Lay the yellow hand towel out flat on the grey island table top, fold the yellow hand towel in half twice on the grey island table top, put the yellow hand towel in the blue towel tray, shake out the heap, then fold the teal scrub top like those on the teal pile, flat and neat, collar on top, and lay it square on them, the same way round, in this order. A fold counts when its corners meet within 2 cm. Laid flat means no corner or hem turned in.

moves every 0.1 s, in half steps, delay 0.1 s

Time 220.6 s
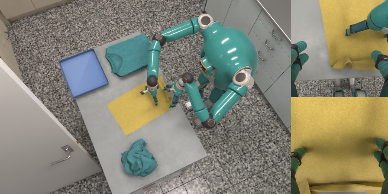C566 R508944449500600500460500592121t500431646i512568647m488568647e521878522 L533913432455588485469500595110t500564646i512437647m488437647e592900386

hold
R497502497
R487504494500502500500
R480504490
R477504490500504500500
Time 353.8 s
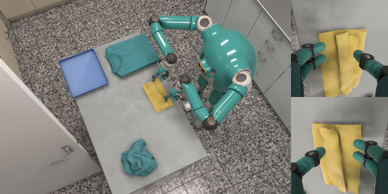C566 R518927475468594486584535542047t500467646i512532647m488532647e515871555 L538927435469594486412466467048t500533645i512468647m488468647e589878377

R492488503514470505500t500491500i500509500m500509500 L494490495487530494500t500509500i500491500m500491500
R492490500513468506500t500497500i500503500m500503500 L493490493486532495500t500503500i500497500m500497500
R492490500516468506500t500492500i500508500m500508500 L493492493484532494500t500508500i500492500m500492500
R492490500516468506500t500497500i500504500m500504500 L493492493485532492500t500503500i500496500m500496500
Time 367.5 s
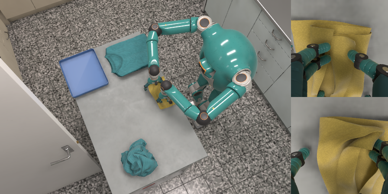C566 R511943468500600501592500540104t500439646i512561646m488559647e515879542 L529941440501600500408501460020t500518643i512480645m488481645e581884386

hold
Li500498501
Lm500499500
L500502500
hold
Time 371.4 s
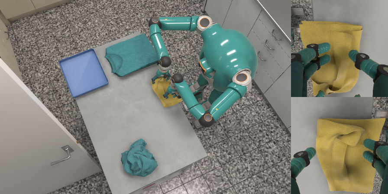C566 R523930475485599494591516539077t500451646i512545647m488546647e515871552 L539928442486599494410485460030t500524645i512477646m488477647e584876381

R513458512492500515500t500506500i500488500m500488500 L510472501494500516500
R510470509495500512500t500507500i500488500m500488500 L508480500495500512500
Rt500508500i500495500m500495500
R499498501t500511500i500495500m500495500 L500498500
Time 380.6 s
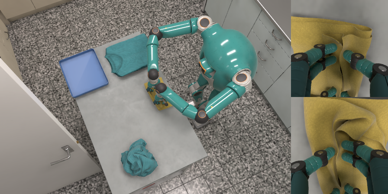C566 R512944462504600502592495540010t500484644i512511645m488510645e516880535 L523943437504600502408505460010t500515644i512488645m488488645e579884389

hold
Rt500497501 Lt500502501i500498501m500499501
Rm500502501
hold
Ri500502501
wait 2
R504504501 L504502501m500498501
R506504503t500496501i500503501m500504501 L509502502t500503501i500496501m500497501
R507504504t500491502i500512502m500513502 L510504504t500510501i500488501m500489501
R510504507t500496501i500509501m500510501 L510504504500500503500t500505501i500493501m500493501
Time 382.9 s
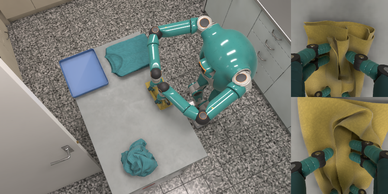C566 R515944463503600502592497540022t500483641i512522644m488522644e516880537 L526944439503600502408504460021t500517641i512480644m488477644e580885387

Rt500498503i500499501m500499501
Lt500502502i500501501m500500501
Rt500498502i500501501 Lt500502502m500500501
Rt500497502m500500501 Li500500501m500499501
Lt500502501
Ri500500501
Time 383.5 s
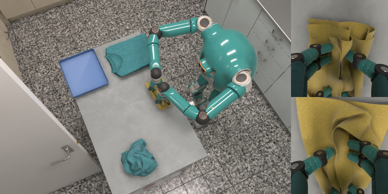C566 R516944463503600502592497540021t500482644i512521646m488521646e516880537 L526943439503600502408504460021t500519644i512481646m488479646e580885387

hold
Lt500502501
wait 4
R488504495 L490504493
R477506490 L478504488
R473506489 L474504487
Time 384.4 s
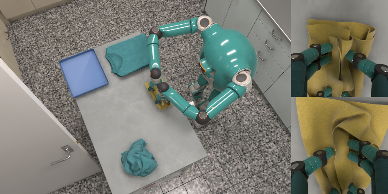C566 R513944462503600502592497540021t500483644i512521646m488521646e516880536 L525943438503600502408504460022t500519644i512481646m488479646e579885388

R473506489 L474504487
R473506489 L473504489
R477506490t500496502i500501501m500501501 L477504490t500503501i500499501m500499501
R493504499t500484506i500512504m500513504 L491504498t500515505i500487504m500487504
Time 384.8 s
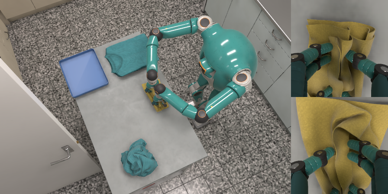C566 R508944460503600502592497540021t500483644i512521647m488521646e516880533 L520943436503600502408504460022t500519644i512481646m488478646e578884390

R512504508t500460506i500533504m500536504 L509504505t500539506i500463505m500465505
R520506510499500501500t500445502i500549500m500545501 L520504507499500501500t500554501i500453501m500456501
R522512512t500449497i500544496m500539497 L525510509t500548496i500458496m500461496
R520516513t500462491i500531493m500529494 L523514507t500537490i500468492m500471493
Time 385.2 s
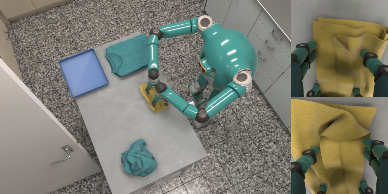C566 R512943462501600500591499540111t500436650i512565650m488563650e516880536 L523943437501600501408502460109t500564649i512438650m488438650e579884388

R519512512t500475488i500511496m500513496 L519510506499500499500t500524489i500486496m500487496
R520506510501500499500t500485491i500501499m500504498 L520504507i500495499m500496499
R523500510m500499500 L525500509t500506497i500501501
R525498512500500500500t500505502 L525498509t500493504
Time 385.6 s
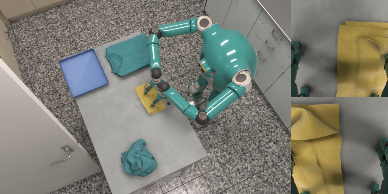C566 R516944464501600501591499540126t500412638i512575646m488574646e516880538 L528944439502600500408501460126t500587639i512425646m488425646e580885387

R523500510t500511506 L522500509t500489506
Rt500512507 L513502506500500500500t500490505i500501500
R504498501 L504498501
R503476500t500505502 L500478500t500496502
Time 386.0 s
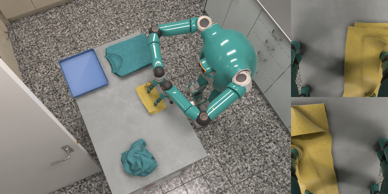C566 R519944465501600500592499540126t500422644i512574646m488574646e515880540 L531944440501600500408501460126t500577644i512426647m488426646e581885386

R503454500t500504502 L499452501
R500432500t500501501 L499432501
R499428499 L500430500
R499454499 L500456500t500501500
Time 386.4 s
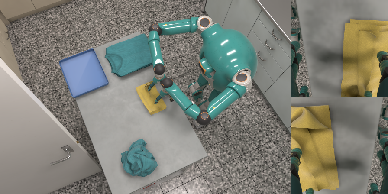C566 R520933465501600500592499540126t500425646i512574646m488574646e515876540 L530933440501600500408501460126t500575646i512426647m488426646e581880386

R501486499 L499484499
R500500500
hold
Lt500499500
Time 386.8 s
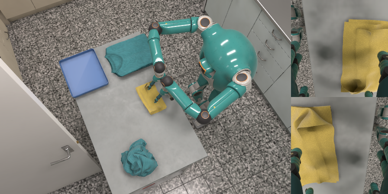C566 R520929465501600501592499540126t500425646i512574646m488574646e515872539 L530929440502600500408502460126t500576646i512426647m488426646e580877386

R499502499t500504499i500495500m500495500 L499502499t500495500i500504500m500504500
R488506492t500505499 L491506495501498499500t500495500i500505500m500505500
R477510487501498499500t500508499i500492500m500492500 L482510490501496499500t500492500i500508500m500508500
R472510486501496499500t500511500i500488500m500488500 L477512487501496499500t500489500i500511500m500512500
R472508486500496497500t500510500i500488500m500488500 L475510488501496499500t500490500i500511500m500512500
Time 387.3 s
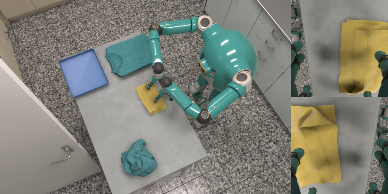C566 R516930463502600501591498541117t500432645i512567647m488567647e515873537 L528930439502600501409502458117t500568646i512434647m488433647e580878386

R472508486500496497500t500509500i500489500m500489500 L477510490501496499500t500492500i500511500m500511500
R471510484501496499500t500506500i500489500m500489500 L477508490501496499500t500494500i500511500m500511500
R471510484500496500500t500505500i500488500m500488500 L478508488501496499500t500495500i500511500m500511500
R471510484500496500500t500506500i500488500m500489500 L480508487500496500500t500494500i500511500m500511500
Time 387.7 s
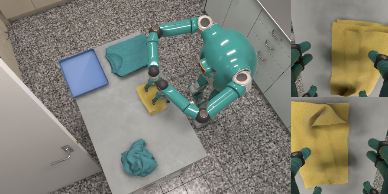C566 R510932460504600502590496544092t500443646i512552647m488552647e516874533 L523932436504600502410504456092t500557646i512448647m488448647e578879388

R471510487501496499500t500507500i500488500m500488500 L478510486500496500500t500493500i500511500m500511500
R472510486501496499500t500508500i500488500m500488500 L477508487501496499500t500492500i500511500m500512500
R471510484500496500500t500509500i500488500m500488500 L475508488501496499500t500491500i500512500m500512500
R472510483500496500500t500509500i500488500m500488500 L475510488501496499500t500491500i500512500m500512500
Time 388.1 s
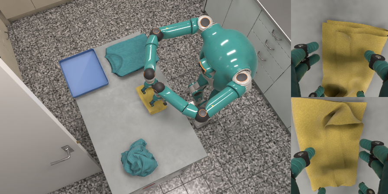C566 R504934457505600503588494546069t500451646i512538647m488538647e517875528 L518934433505600503412506453071t500549646i512461647m488461647e577879390

R472510486501496499500t500509500i500488500m500488500 L477510487501496499500t500491500i500512500m500512500
R474512487501496499500t500510500i500488500m500488500 L480512490501496499500t500491500i500513500m500512500
R483516492t500512500i500487500m500487500 L487516494t500489500i500513500m500513500
R496522496t500512500i500487500m500487500 L494522497t500488500i500513500m500513500
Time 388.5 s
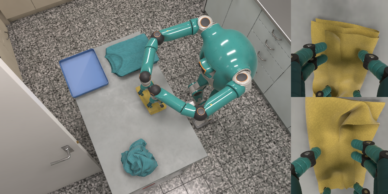C566 R498936454506600504587493549044t500463646i512524647m488524647e518876523 L513936431506600504413507451046t500538646i512475647m488475647e575880393

R501526501t500512500i500489500m500488500 L499526501t500487499i500513499m500512499
R501524501t500513500i500494500m500494500 L500524503t500487499i500506499m500506499
R500516500t500513500i500496500m500496500 L501516501t500487500i500505500m500505500
Rt500513500 Lt500488500
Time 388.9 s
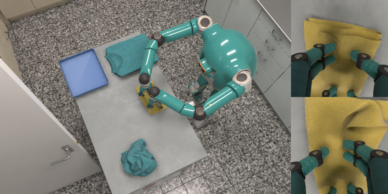C566 R498941454506600503587493549017t500478646i512512647m488512647e518879523 L513941431506600504413507451019t500523646i512487646m488487646e575883393

Rt500504498i500494498m500494498 Lt500498499i500503499m500502499
Rt500503500i500499500m500499500 Lt500493496i500509497m500509497
Rt500502500 Lt500497499i500502499m500502499
R500504500 L500502500t500490497i500505498m500505498
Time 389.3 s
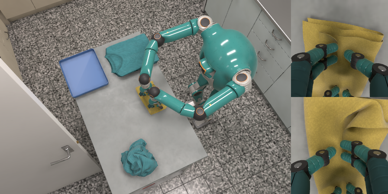C566 R498942454506600503587493549006t500486645i512509646m488509646e518879523 L513941431506600504413507451004t500514644i512493645m488493645e575883393

R500506500t500502500i500501500m500501500 L500504500t500487496i500508497m500508497
R500506500 L500506500t500485493i500511495m500510495
R500506500 L500506500t500505503i500496502m500496502
R500506500 L500506500t500507504i500492503m500492503
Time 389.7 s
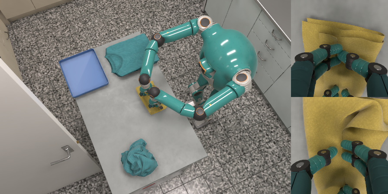C566 R498943454506600503587493549005t500488645i512510647m488510647e518880523 L513942431506600504413507451000t500504641i512497644m488497643e575883393

R500506500 L500506500m500493503
R500506500 L500506500
R501506501 L500506500
Ri500501500 L500508500
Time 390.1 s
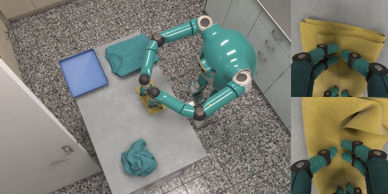C566 R498943454506600503587494549005t500488645i512510646m488510647e519880523 L513943431506600504413507451003t500511645i512491646m488491646e575884393

R500506500 Li500498501
Lt500502501m500498501
Rm500501500 Li500497501
hold
Lt500503502
R501506501t500495501i500506501m500506501 L501506501t500508502i500492502m500493501
R506504503t500493501i500507501m500507501 L504506504497500500500t500510502i500490502m500491501
R509504505499500501500t500493501i500508501 L509506505496502502500
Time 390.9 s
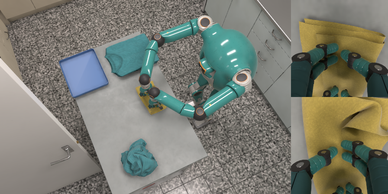C566 R499943454505600503587494549007t500488645i512512646m488512646e518880523 L513943431506600504413507450006t500512645i512489646m488488646e575884393

R509506505t500488501i500512500m500511500 L510504507497502503500t500515501i500486501m500487500
R510506507499500501500t500491501i500509500m500509500 L512504505497500503500t500512501i500489500m500491500
R510504507499500501500t500484500i500515500m500516500 L510506504t500518500i500483500m500484500
R510504507t500488500i500511500m500511500 L510506504499500501500t500514501i500488500m500488501
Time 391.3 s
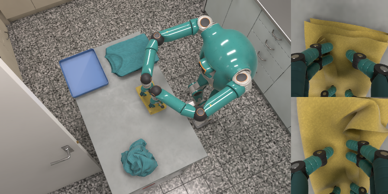C566 R500943455504600502587496549022t500480645i512519646m488520646e518880525 L515943433504600502413504451024t500521645i512479647m488480646e576883392

R510506507499500501500t500482499i500519500m500516499 L510506504t500519499i500483499m500482500
R509506508t500489500i500516500 L512506505t500516500m500485500
R510504509t500485500i500521500m500515499 L513506506500500500500t500518499i500481499m500481499
R509504508t500486500i500518500m500509500 L512504505t500516499i500482499m500482499
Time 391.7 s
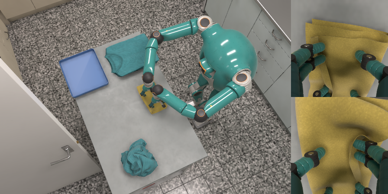C566 R503944456503600501587497549051t500466644i512532645m488535646e517880528 L517943434503600501413503451054t500538645i512466646m488466646e577884391

R510504507t500485499i500518499 L512506505499500501500t500515499i500482499m500483499
R510504507t500484499i500515499m500503501 L512506505t500515498i500482499m500491500
R507504507499500501500t500485499i500512499m500504501 L509504505t500510499i500491500m500502501
R507506507t500486499i500501501m500508501 L509504505t500505500i500498501m500504502
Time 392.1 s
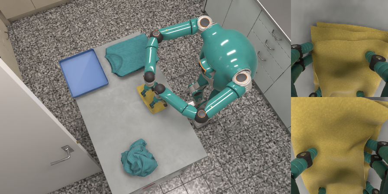C566 R505944457502600501587498549083t500449644i512555645m488543646e517880531 L520944435502600500413502451093t500556643i512444645m488447645e578884389

R510506507t500489500i500495502m500511501 L509502505t500497501i500505501
R513506506i500495502m500514501 L512502505t500496502i500504502m500498501
R512506508t500493500i500500501m500516500 L512504505t500497502i500500501m500494500
R510506507t500497500m500514499 L510504507t500499502i500498501m500493500
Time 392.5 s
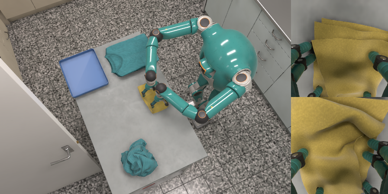C566 R507944458502600500587498549099t500436644i512554646m488551647e516880532 L522944436501600500413501451092t500558644i512446646m488450647e579884388

R510506507t500494499i500507500m500518497 L510506507t500504502i500494501m500491500
R510502507t500496500i500508500m500515497 L512502505t500504501i500495500
R512484508t500499501i500508500m500506499 L514484505t500503501i500496500
R512462508t500502501i500506500m500495501 L512464505
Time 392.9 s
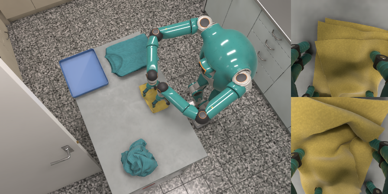C566 R510944460502600501587498549118t500430643i512560647m488569645e516880534 L524943438501600500413501451105t500563645i512441647m488441647e579884388

R507434504t500506502i500501500m500491502 L507434504
R503422500t500507501i500498500 L503424503500500500500t500499500
R501444499i500497500 L500448500
hold
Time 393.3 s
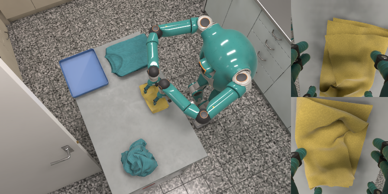C566 R511930460502600500587499549109t500436645i512562647m488562647e516873535 L525930438501600500413501451106t500563646i512440647m488440647e579877387

L499500499
hold
R503500503 L503500503
R521506524503504497500 L522508512503504494500
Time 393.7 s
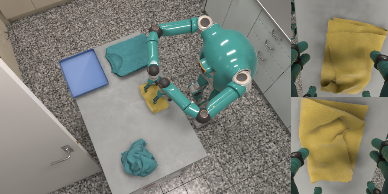C566 R511929461502600500587498549106t500438645i512561647m488561647e515873535 L525929438501600500413501451105t500562646i512440647m488440647e579877387

R541512548504508493500 L541514521505508491500
R551516557505508491500 L549514526505508491500
R552516555507508490500 L551514527504508490500
R552516555507510490500 L549514526505510488500
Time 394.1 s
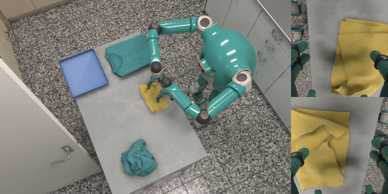C566 R518931469506600502589494545106t500438645i512561647m488561647e515874542 L532931442506600503411506455105t500562646i512440647m488440647e580879386

R548516554505508491500 L542516525505508488500
R530520535504504493500 L526520516504504493500
R511524512 L510526507
R500526500 L500530500
